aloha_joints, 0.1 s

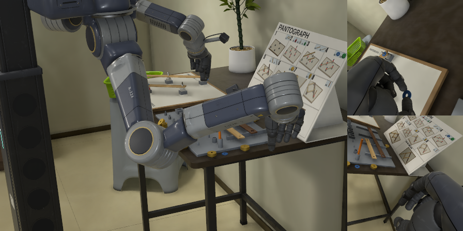R joints 90 51 -43 73 92 -109 -65, 354 -472 128, 6 30 -95, 70 66 26, 20, tips 15 30 124, 21 64 126, 4 64 125, -12 65 122, -28 67 109. L joints 32 89 -106 88 53 -86 113, 557 214 80, 1 1 -100, -64 -77 -1, 4, tips 18 -32 107, 19 -59 109, 6 -43 68, -10 -41 61, -21 -40 55. Torso joints 501. Base. Camera -366 -1489 629, 40 86 -33, 90 -44 -6
[0.560, 1.553, -1.859, 1.533, 0.932, -1.504, 1.972, 0.04, 0.018, -0.032, 0.107, 0.019, -0.059, 0.109, 0.006, -0.043, 0.068, -0.010, -0.041, 0.061, -0.021, -0.040, 0.055, 1.566, 0.891, -0.759, 1.276, 1.597, -1.901, -1.139, 0.20, 0.015, 0.030, 0.124, 0.021, 0.064, 0.126, 0.004, 0.064, 0.125, -0.012, 0.065, 0.122, -0.028, 0.067, 0.109, 0.501, 0.000, 0.000, 0.000]

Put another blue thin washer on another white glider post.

[0.709, 1.567, -1.877, 1.568, 0.917, -1.433, 1.900, 0.00, 0.018, -0.035, 0.105, 0.020, -0.055, 0.106, 0.006, -0.044, 0.067, -0.010, -0.041, 0.061, -0.021, -0.040, 0.054, 1.566, 0.890, -0.760, 1.275, 1.595, -1.900, -1.141, 0.20, 0.015, 0.029, 0.124, 0.021, 0.064, 0.125, 0.004, 0.065, 0.125, -0.012, 0.065, 0.122, -0.028, 0.067, 0.109, 0.502, 0.000, 0.000, 0.000]
